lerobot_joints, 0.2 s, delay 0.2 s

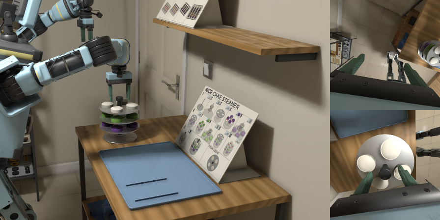R joints 130 22 -114 91 -67 76 158, 495 -103 199, 0 0 -100, -99 11 0, 70. L joints 134 45 -88 81 -72 115 -139, 481 310 403, 0 0 -100, 0 -100 0, 110. Torso joints 485. Base. Camera -163 -1718 725, 46 83 -32, 88 -48 2
{"right_j1.pos": 129.6, "right_j2.pos": 22.5, "right_j3.pos": -114.0, "right_j4.pos": 91.2, "right_j5.pos": -67.3, "right_j6.pos": 76.4, "right_j7.pos": 157.5, "right_grip.pos": 64, "left_j1.pos": 134.4, "left_j2.pos": 45.1, "left_j3.pos": -88.2, "left_j4.pos": 81.1, "left_j5.pos": -71.7, "left_j6.pos": 114.8, "left_j7.pos": -139.5, "left_grip.pos": 100, "t1.pos": 485.5, "forward.pos": 0.0, "left.pos": 0.0, "turn_left.pos": 0.0}

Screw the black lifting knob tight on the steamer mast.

{"right_j1.pos": 131.6, "right_j2.pos": 23.7, "right_j3.pos": -112.8, "right_j4.pos": 92.2, "right_j5.pos": -66.0, "right_j6.pos": 78.6, "right_j7.pos": 156.0, "right_grip.pos": 100, "left_j1.pos": 134.4, "left_j2.pos": 45.1, "left_j3.pos": -88.2, "left_j4.pos": 81.2, "left_j5.pos": -71.7, "left_j6.pos": 114.9, "left_j7.pos": -139.4, "left_grip.pos": 100, "t1.pos": 485.5, "forward.pos": 0.0, "left.pos": -0.1, "turn_left.pos": 0.0}
